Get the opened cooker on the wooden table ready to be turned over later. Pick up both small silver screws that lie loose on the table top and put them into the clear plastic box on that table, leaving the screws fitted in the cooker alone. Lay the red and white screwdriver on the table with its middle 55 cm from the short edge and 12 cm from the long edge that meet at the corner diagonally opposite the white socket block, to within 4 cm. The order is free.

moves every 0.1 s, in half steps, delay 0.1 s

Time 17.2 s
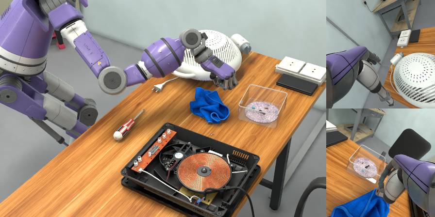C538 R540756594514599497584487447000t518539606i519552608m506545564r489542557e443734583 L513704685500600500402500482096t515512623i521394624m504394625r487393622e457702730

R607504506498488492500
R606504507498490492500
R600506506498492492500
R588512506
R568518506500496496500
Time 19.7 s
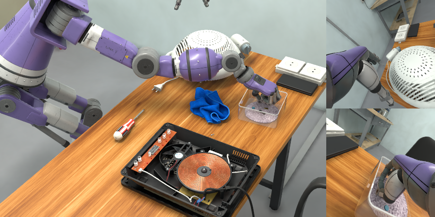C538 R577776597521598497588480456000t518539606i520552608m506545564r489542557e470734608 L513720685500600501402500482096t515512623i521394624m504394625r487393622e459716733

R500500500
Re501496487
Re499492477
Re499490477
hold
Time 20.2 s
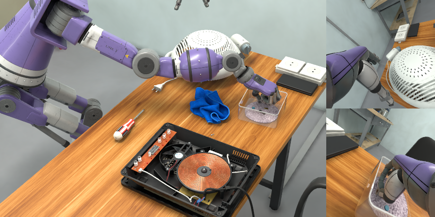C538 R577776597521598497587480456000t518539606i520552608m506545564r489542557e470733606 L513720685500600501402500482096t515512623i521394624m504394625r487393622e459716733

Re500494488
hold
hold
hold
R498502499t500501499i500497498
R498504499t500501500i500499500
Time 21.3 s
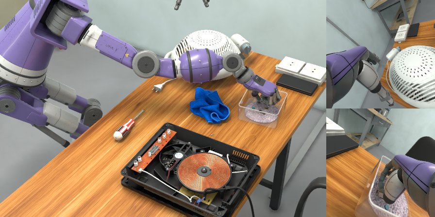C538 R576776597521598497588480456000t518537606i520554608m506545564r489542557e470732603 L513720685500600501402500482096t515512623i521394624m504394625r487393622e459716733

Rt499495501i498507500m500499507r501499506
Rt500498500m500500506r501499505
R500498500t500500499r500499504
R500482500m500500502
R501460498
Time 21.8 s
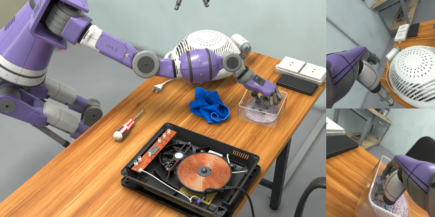C538 R576776597521598497588480456007t518531607i518563608m506544573r490540565e470732603 L513720685500600501402500482096t515512623i521394624m504394625r487393622e459716733

R499434497m500500501
R493416496499502502500
R471422481500506504500m500500501
R445440464503510506500
R422470451504512509500
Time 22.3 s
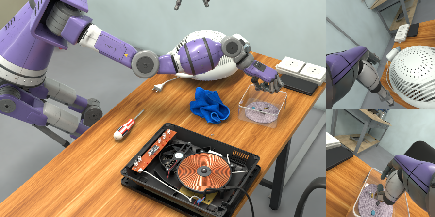C538 R574760595520598497587481454007t518532606i518563608m506543574r490540566e469730599 L513720685500600500402500482096t515512623i521394624m504394625r487393622e459716733

R413494446504514509500
R413504446503514511500e448526438
R412506445503514511500e448518438
R411506442504516514500
R412506443505516512500
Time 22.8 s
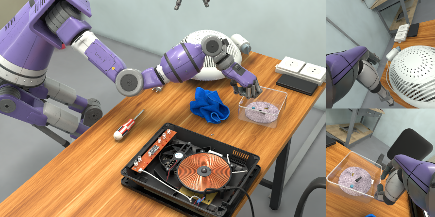C538 R551756581512599498582489443007t518532606i518563608m506543574r490540566e456738582 L513720685500600500402500482096t515512623i521394624m504394625r487393622e459716733

R412506443503516511500
R414512444503514511500
R421530448503512511500
R433548453501512510500
R454558467501508507500
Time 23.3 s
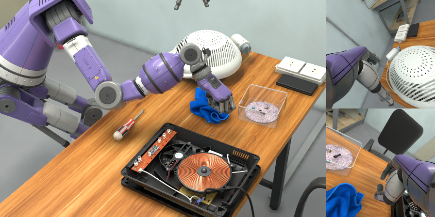C538 R528759567503600499574497433007t518532606i518563608m506543574r490540566e441741570 L513720685500600501402500482096t515512623i521394624m504394625r487393622e459716733

R471556479
R484546488501502503500
R491530495
R497514498
R498504499
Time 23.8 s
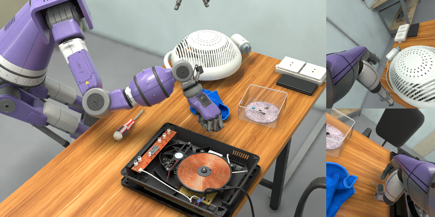C538 R521771561500600500571500430007t518532606i518563608m506543574r490540566e432745568 L513720685500600501402500482096t515512623i521394624m504394625r487393622e459716733

hold
hold
R508514502
R517528503
R517534503
R512530502
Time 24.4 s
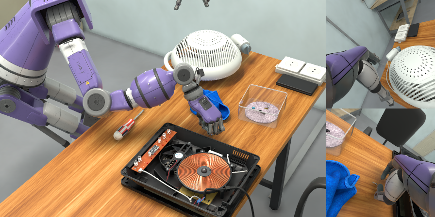C538 R522775561500600500571500430007t518532606i518563608m506543574r490540566e433746569 L513720685500600501402500482096t515512623i521394624m504394625r487393622e459716733

R506522501
R501516498
hold
R500504500
hold
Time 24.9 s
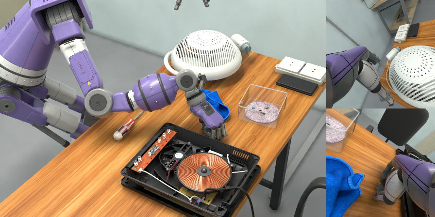C538 R524780561500600500571500430007t518532606i518563608m506543574r490540566e433748571 L513720685500600501402500482096t515512623i521394624m504394625r487393622e459716733

hold
Rt500502500i500498500
Rt500505500i501495500
hold
Ri501496500
Ri500496500
Ri500496501
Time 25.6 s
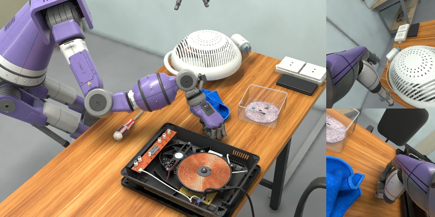C538 R524780561500600500571500430000t518536606i519558607m506543574r490540566e433748571 L513720685500600501402500482096t515512623i521394624m504394625r487393622e459716733

Rt500501500i500496501
Rt499502500i500496500
Rt500503500i501496500
Rt500504500i500497500
Rt500504500
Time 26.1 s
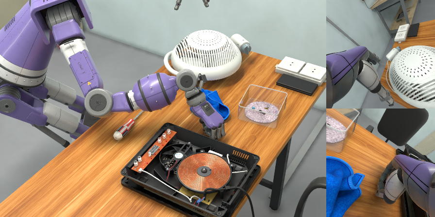C538 R524780561500600500571500430000t517538606i519553607m506543574r490540566e433748571 L513720685500600501402500482096t515512623i521394624m504394625r487393622e459716733

Rt500501499i500499499m500500499
Rt501502498i501497498m500500497r500501498
Rr501500497 L500500500
Rt500503498i500496498m500500497
R500500500m500500497r500500497
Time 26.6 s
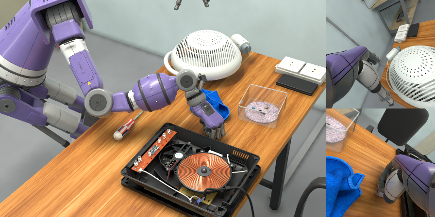C538 R524780561500600500571500430000t518539606i520552607m506543572r490540564e433748571 L513720685500600501402500482096t515512623i521394624m504394625r487393622e459716733

Rm500500497r500500497
R500502500t500503499m500500497
Rm500500497r500501497
hold
Rm500501497
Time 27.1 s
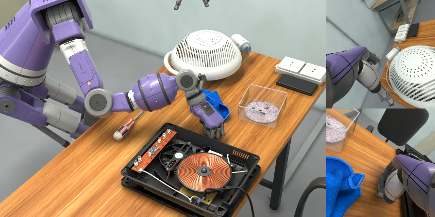C538 R524780561500600500571500430000t518539606i519552607m507544567r490540560e433748571 L513720685500600501402500482096t515512623i521394624m504394625r487393622e459716733

R500500500r500501499
R500494500
R500486500
R500470500
R500456500
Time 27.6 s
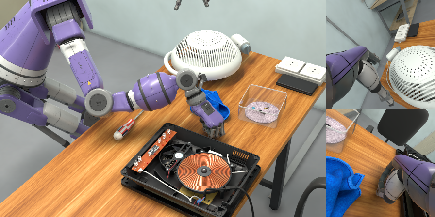C538 R524779562500600500571500430000t518539606i519552607m507545564r490542558e433747570 L513720685500600501402500482096t515512623i521394624m504394625r487393622e459716733

R506434501501496498500
R517418507499492497500
R536420522499488497500
R554432538499486497500
R571460549499484497500
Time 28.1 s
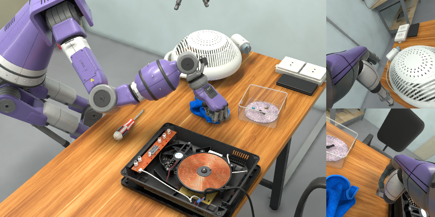C538 R528761564501600500575499434000t518539606i519552607m507545564r490542558e439742569 L513720685500600501402500482096t515512623i521394624m504394625r487393622e459716733

R581482555498482495500
R584496559498482495500
R583500561498482495500
R585500562498482495500
R585500562498484495500
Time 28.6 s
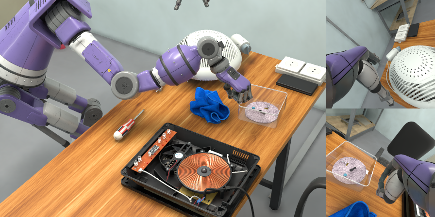C538 R548756578504600499584496446000t518539606i519552608m507545564r490542558e456736581 L513720685500600501402500482096t515512623i521394624m504394625r487393622e459716733

R583502561498486495500
R578506558498488495500
R566510549500490496500
R553514540500494496500
R535518527
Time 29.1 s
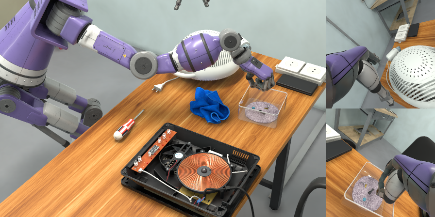C538 R569756593507600499590493457000t518539606i519552608m507545564r490542558e471727597 L513720685500600501402500482096t515512623i521394624m504394625r487393622e459716733

R521518516
R509512508
R503506502
hold
hold
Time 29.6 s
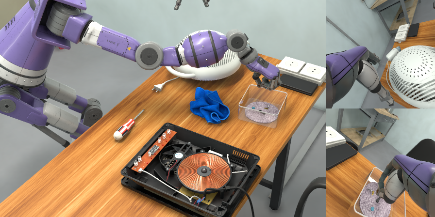C538 R574759597509600499590492458000t518539606i519552608m507545564r490542558e474723603 L513720685500600501402500482096t515512623i521394624m504394625r487393622e459716733

R500516500
R499532502
R497546501
R497554501500498500500
R498554499
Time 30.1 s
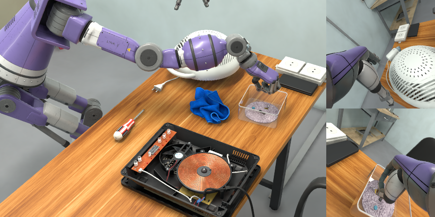C538 R574765598509600499590492458000t518539606i519552608m507545564r490542558e473726604 L513720685500600501402500482096t515512623i521394624m504394625r487393622e459716733

R498548499500500500500
R500534500
R501522503
hold
R500502500
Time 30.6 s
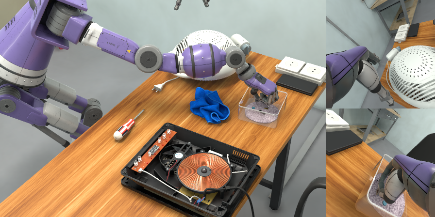C538 R574776598509600499591492459000t518539606i519552608m507545564r490542558e473728605 L513720685500600501402500482096t515512623i521394624m504394625r487393622e459716733

hold
hold
Rt500502499i501497498
R502502501t500501500i500499500
Rt500499500i500501500
Rt500498500i500502500
